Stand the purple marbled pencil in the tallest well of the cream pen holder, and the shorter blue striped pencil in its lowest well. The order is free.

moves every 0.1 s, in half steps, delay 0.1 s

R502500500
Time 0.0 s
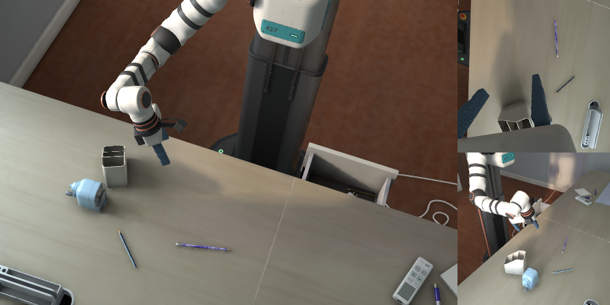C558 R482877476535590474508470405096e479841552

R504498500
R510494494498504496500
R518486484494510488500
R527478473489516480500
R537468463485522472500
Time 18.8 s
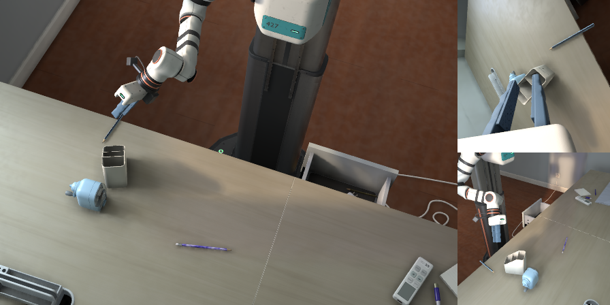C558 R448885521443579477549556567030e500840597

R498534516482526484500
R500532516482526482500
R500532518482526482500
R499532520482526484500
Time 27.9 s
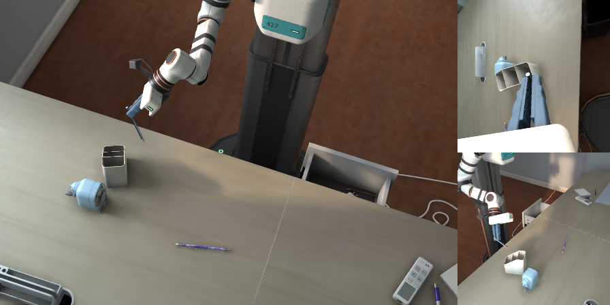C558 R453886521436571471500537593006e514843598

R497466478515476522500
R495468476515476524500
R493472474515478526500
R491474470515480526500
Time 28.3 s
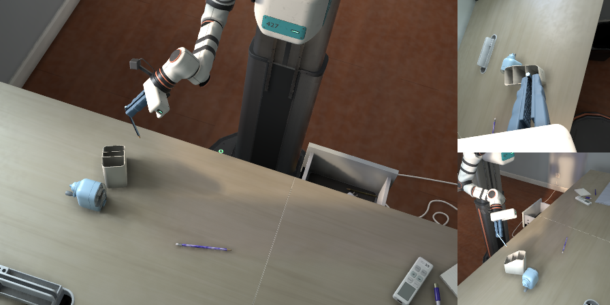C558 R452878517430563467477524594006e517844596

R489476464515480526500
R487478462515480526500
R485484460513482526500
R485488460511484524500
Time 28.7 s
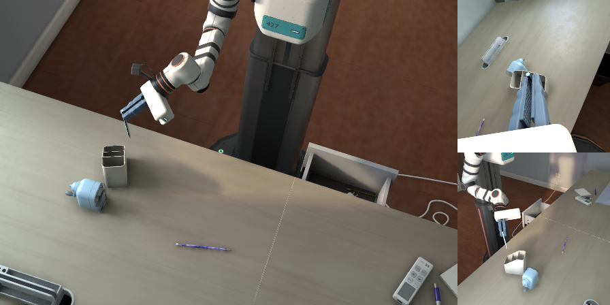C558 R450873510424553463460506591006e518847591

R489492466507486520500
R493496476504490514500
R498498488
hold
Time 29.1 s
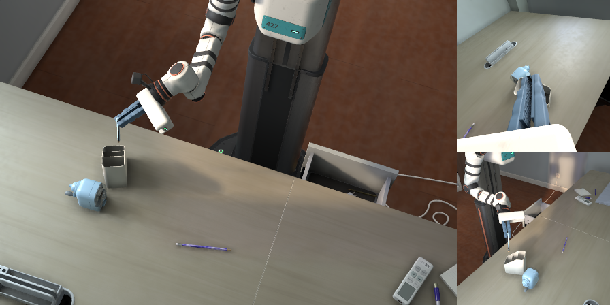C558 R447871503420543458451494587006e517849586

R502498500500498500500
hold
hold
R502522498
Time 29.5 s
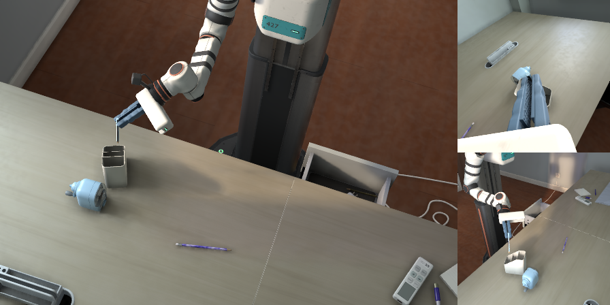C558 R447871502421543457450493586006e516849587

R502544498500502500500
R502558498500502502500
R504566498
R506568498
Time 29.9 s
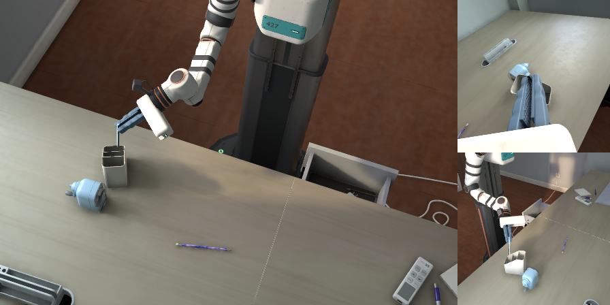C558 R447881502419542458451493587006e517849585

R508564500
R506550500
R504536498
R504526498
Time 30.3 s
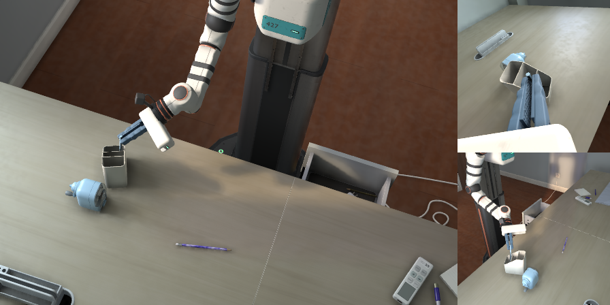C558 R447893502419542458451493587006e516850583

R504518498
R502508498
R502502500
hold
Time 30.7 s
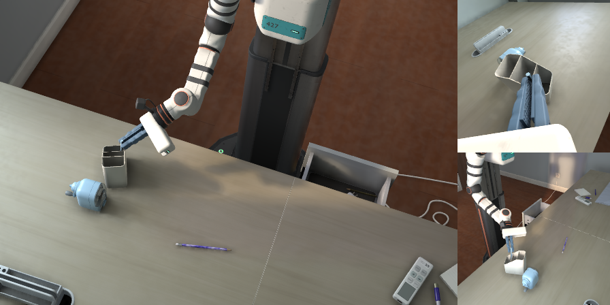C558 R448897502420542458451493587006e516850582

hold
R502498498500500500515
R502498498500500500510
hold
R500500500
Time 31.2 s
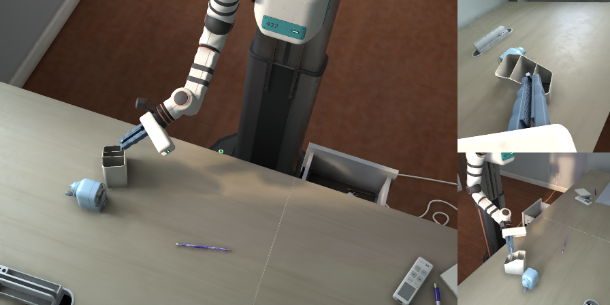C558 R448897502420542458451493587008e516850582

hold
hold
hold
R514484510
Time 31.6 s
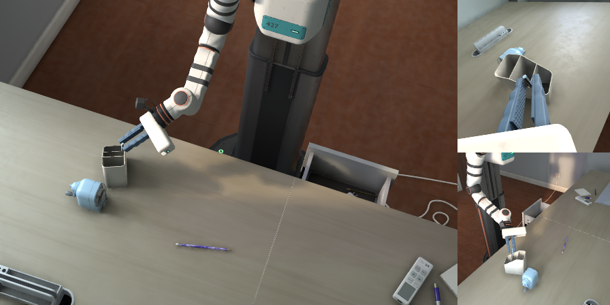C558 R448897502420542458451493587016e516850582

R527470519
R533462527498504494500
R531462527496508486500
R523480519495510476500
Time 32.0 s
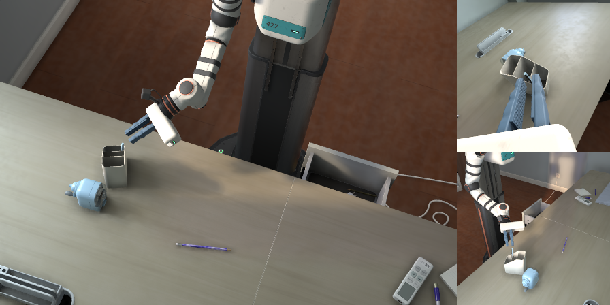C558 R453890507421545459452496588016e520849587

R514500512493510470505
R514514502491510468500
R516516492491510466500
R522514483491510466500
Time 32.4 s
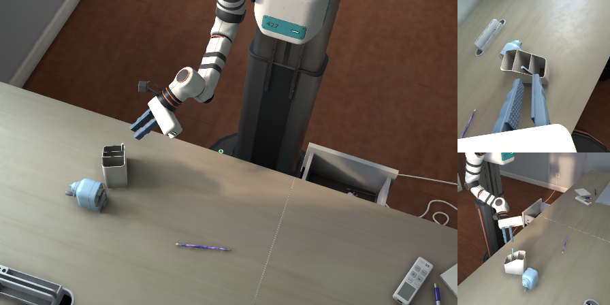C558 R456891509430560461459512590021e524848589

R525512477491510466500
R527506469491510466500
R527502461491510466500
R529496453491512466505
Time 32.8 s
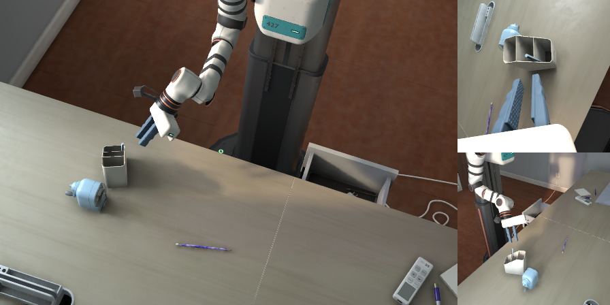C558 R462893503444573461471527592021e525850584

R531492447491512466504
R533488443491512466500
R532484439493512466500
R532482435493512466500
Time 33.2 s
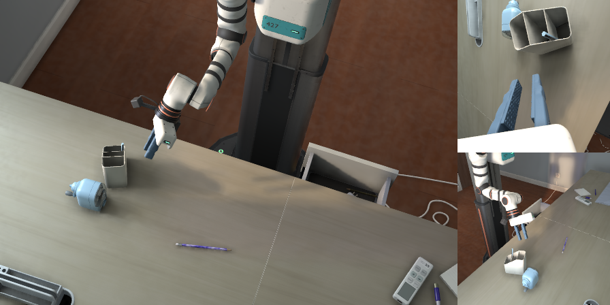C558 R468891491461583460488539591025e525852572

R530482431493512466504
R530482431495512466500
R532482433495512466505
R532480433497510464500
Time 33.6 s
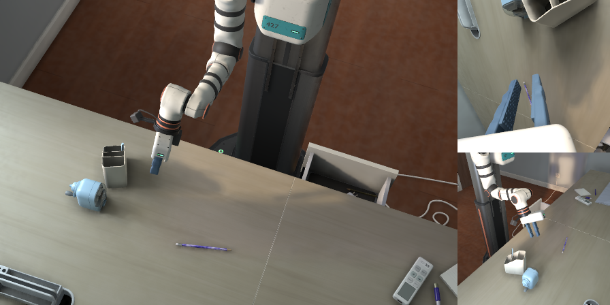C558 R475887476479589459507543590030e522853556

R530480435499510464500
R530478439501510466500
R533476443501510466504
R533476447503508466500
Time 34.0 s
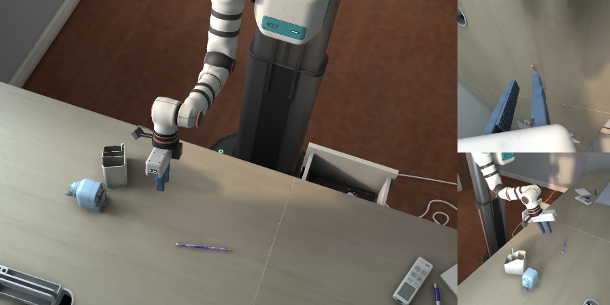C558 R481883462500592461526538589033e516849541

R531476453505506466500
R529474457507506464500
R529474459507506464500
R531474463509504466500
